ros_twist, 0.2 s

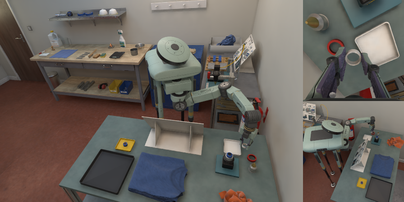R 675 314 950, 0 1 -100, -82 -58 0, 32. Base. Camera 1422 -311 1977, -80 6 -59, 15 98 -11

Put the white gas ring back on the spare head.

twist: {linear: {x: 0.079, y: -0.181, z: 0.124}, angular: {x: 0.00, y: 0.00, z: 0.00}}
gripper: {position: 0.019}
cmd_vel: {linear: {x: 0.000, y: 0.000}, angular: {z: 0.00}}
